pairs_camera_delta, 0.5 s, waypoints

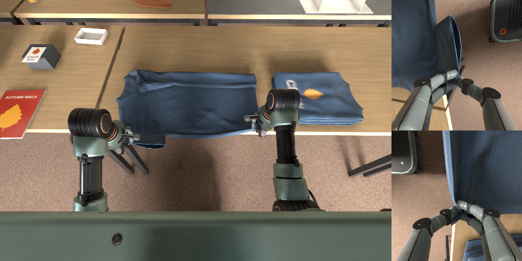R 250 -11 750, 0 32 95, -12 -94 32, 0, tips 0 -4 142, 12 7 145, -12 7 145. L -246 40 660, 0 25 97, -16 96 -25, 0, tips 0 4 141, 12 -6 144, -12 -7 145. Base. Head 0 60. Camera 1471, 0 -50 -87

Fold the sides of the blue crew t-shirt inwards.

R: position x=+1 y=-6 z=-8 rotation rx=-1.0 ry=+0.6 rz=+1.5 thumb thumb_x=+0 thumb_y=+18 thumb_z=-10 index index_x=+0 index_y=-15 index_z=-8 middle middle_x=+0 middle_y=-16 middle_z=-8 | L: position x=+2 y=-66 z=-9 rotation rx=+1.3 ry=-0.9 rz=-2.9 thumb thumb_x=+0 thumb_y=-17 thumb_z=-10 index index_x=+0 index_y=+14 index_z=-7 middle middle_x=+0 middle_y=+17 middle_z=-8 | base forward=+1 left=+0 turn_left=+0.0 | head pan=+0.0 tilt=-0.1
